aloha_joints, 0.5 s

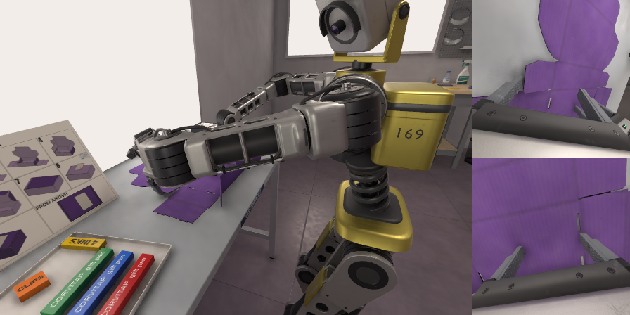R joints 88 28 -110 90 80 -65 63, 495 -116 16, 16 1 -99, 5 -100 0, 109. L joints 78 31 -90 68 101 -53 32, 585 95 51, 21 -49 -85, -4 -87 49, 108. Torso joints 442. Base. Camera 49 643 438, 41 -82 -40, -90 -43 -3
[1.353, 0.536, -1.569, 1.195, 1.760, -0.928, 0.554, 0.99, 1.544, 0.496, -1.915, 1.571, 1.400, -1.139, 1.093, 0.99, 0.442, 0.000, 0.000, 0.000]

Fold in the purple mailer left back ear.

[1.371, 0.483, -1.562, 1.179, 1.745, -0.940, 0.604, 0.77, 1.512, 0.490, -1.929, 1.551, 1.394, -1.114, 1.071, 1.00, 0.441, 0.000, 0.000, 0.000]
